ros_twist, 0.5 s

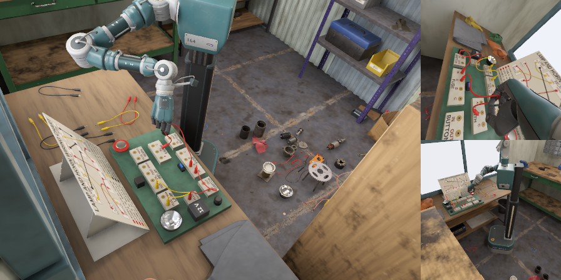R 429 -22 928, 0 0 -100, 98 22 0, 0, tips 17 42 107, 20 51 108, 6 45 63, -10 43 56, -22 42 51. Base. Camera 1211 182 1791, -67 -3 -74, -19 97 14

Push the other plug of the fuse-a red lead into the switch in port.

twist: {linear: {x: 0.034, y: 0.021, z: -0.041}, angular: {x: 0.01, y: 0.00, z: -0.19}}
gripper: {position: 0.000}
thumb: {thumb_x: 0.000, thumb_y: 0.000, thumb_z: 0.000}
index: {index_x: 0.000, index_y: 0.000, index_z: 0.000}
middle: {middle_x: 0.000, middle_y: 0.000, middle_z: 0.000}
ring: {ring_x: 0.000, ring_y: 0.000, ring_z: 0.000}
little: {little_x: 0.000, little_y: 0.000, little_z: 0.000}
cmd_vel: {linear: {x: 0.000, y: 0.000}, angular: {z: 0.000}}
